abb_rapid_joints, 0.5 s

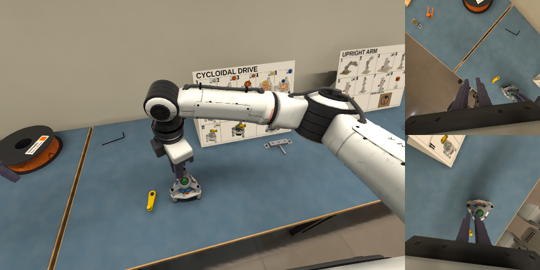R joints 76 9 -83 92 76 -94 -33, 417 24 119, 0 1 -100, -91 -41 0, 13. L joints 110 73 -84 125 -70 107 -71, 330 311 305, 0 0 -100, 82 -58 0, 21. Torso joints 385. Base. Head -9 48. Camera 148 -12 572, 66 -10 -74, -15 -99 0
T_ROB_R: MoveAbsJ [76.2,9.0,-83.3,91.5,76.4,-94.4,-33.0], vmax, fine, tool0;
T_ROB_R: g_MoveTo 13.2;
T_ROB_L: MoveAbsJ [110.0,73.2,-83.8,124.6,-69.9,107.3,-70.5], vmax, fine, tool0;
T_ROB_L: g_MoveTo 20.9;
Set_torso [384.9];
Set_base [0.0,0.0,0.0];
Set_head [-8.5,48.1];

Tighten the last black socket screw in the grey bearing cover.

T_ROB_R: MoveAbsJ [78.3,8.4,-86.4,93.3,78.6,-92.3,-81.1], vmax, fine, tool0;
T_ROB_L: MoveAbsJ [110.0,73.3,-83.8,124.6,-70.0,107.3,-70.5], vmax, fine, tool0;
Set_head [-8.7,48.0];
